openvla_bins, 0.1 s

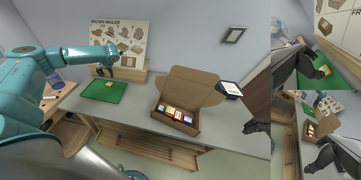R 395 163 266, 0 71 70, -51 -60 61, 85, tips 15 -3 124, 21 97 125, 4 97 125. L -194 -102 624, 7 57 82, 94 23 -24, 54, tips 15 -12 125, 21 -81 125, 4 -82 126. Base. Head 29 44. Camera 1336, 0 -72 -70

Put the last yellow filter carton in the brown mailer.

128 128 128 128 128 128 224 128 128 128 128 128 128 128 128 128 127 136 136 128 129 129 148 128 128 128 128 128 128 128 128 128 128 128 128 128 128
